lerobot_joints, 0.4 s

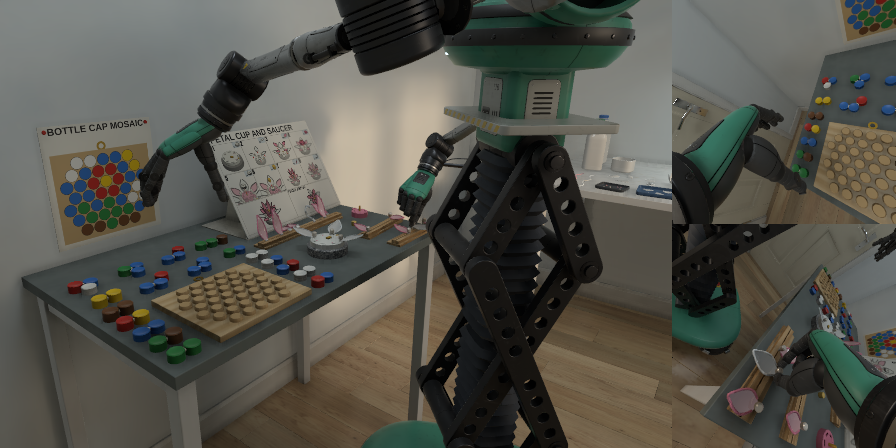R joints -59 13 36 94 94 -57 -127, 30 -428 38, 14 -13 -98, 62 79 -1, 1, tips 15 35 124, 16 58 126, 6 44 72, -10 40 64, -21 39 58. L joints 70 22 -91 83 36 -66 74, 550 15 246, 0 0 -100, -100 0 0, 96, tips 15 12 123, 21 -106 124, 4 -106 125, -13 -107 122, -28 -104 102. Torso joints 434. Base. Camera 392 851 476, -11 -94 -32, -99 11 1
{"right_j1.pos": -58.8, "right_j2.pos": 12.9, "right_j3.pos": 36.1, "right_j4.pos": 93.6, "right_j5.pos": 93.7, "right_j6.pos": -57.1, "right_j7.pos": -126.7, "right_grip.pos": 1, "right_thumb_x.pos": 15.0, "right_thumb_y.pos": 35.0, "right_thumb_z.pos": 124.4, "right_index_x.pos": 15.8, "right_index_y.pos": 57.8, "right_index_z.pos": 125.5, "right_middle_x.pos": 6.2, "right_middle_y.pos": 44.1, "right_middle_z.pos": 72.3, "right_ring_x.pos": -9.5, "right_ring_y.pos": 40.1, "right_ring_z.pos": 64.1, "right_little_x.pos": -21.1, "right_little_y.pos": 39.0, "right_little_z.pos": 57.8, "left_j1.pos": 69.5, "left_j2.pos": 21.9, "left_j3.pos": -90.6, "left_j4.pos": 83.1, "left_j5.pos": 35.8, "left_j6.pos": -65.7, "left_j7.pos": 74.1, "left_grip.pos": 100, "left_thumb_x.pos": 15.1, "left_thumb_y.pos": 12.0, "left_thumb_z.pos": 123.1, "left_index_x.pos": 21.1, "left_index_y.pos": -105.7, "left_index_z.pos": 124.2, "left_middle_x.pos": 4.0, "left_middle_y.pos": -106.2, "left_middle_z.pos": 125.3, "left_ring_x.pos": -12.5, "left_ring_y.pos": -106.9, "left_ring_z.pos": 121.6, "left_little_x.pos": -28.1, "left_little_y.pos": -104.4, "left_little_z.pos": 102.2, "t1.pos": 433.8, "forward.pos": 0.0, "left.pos": 0.0, "turn_left.pos": 0.0}

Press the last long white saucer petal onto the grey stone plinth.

{"right_j1.pos": -60.1, "right_j2.pos": 12.7, "right_j3.pos": 36.8, "right_j4.pos": 95.6, "right_j5.pos": 93.8, "right_j6.pos": -57.4, "right_j7.pos": -125.5, "right_grip.pos": 0, "right_thumb_x.pos": 15.8, "right_thumb_y.pos": 41.6, "right_thumb_z.pos": 122.8, "right_index_x.pos": 16.7, "right_index_y.pos": 51.5, "right_index_z.pos": 124.0, "right_middle_x.pos": 6.2, "right_middle_y.pos": 44.1, "right_middle_z.pos": 69.3, "right_ring_x.pos": -9.5, "right_ring_y.pos": 40.1, "right_ring_z.pos": 61.1, "right_little_x.pos": -21.1, "right_little_y.pos": 40.0, "right_little_z.pos": 55.0, "left_j1.pos": 69.5, "left_j2.pos": 21.9, "left_j3.pos": -90.6, "left_j4.pos": 83.0, "left_j5.pos": 35.8, "left_j6.pos": -65.7, "left_j7.pos": 74.1, "left_grip.pos": 100, "left_thumb_x.pos": 15.1, "left_thumb_y.pos": 12.0, "left_thumb_z.pos": 123.1, "left_index_x.pos": 21.1, "left_index_y.pos": -105.7, "left_index_z.pos": 124.2, "left_middle_x.pos": 4.0, "left_middle_y.pos": -106.2, "left_middle_z.pos": 125.3, "left_ring_x.pos": -12.5, "left_ring_y.pos": -106.9, "left_ring_z.pos": 121.6, "left_little_x.pos": -28.1, "left_little_y.pos": -104.4, "left_little_z.pos": 102.2, "t1.pos": 433.8, "forward.pos": 0.1, "left.pos": -0.2, "turn_left.pos": 0.0}
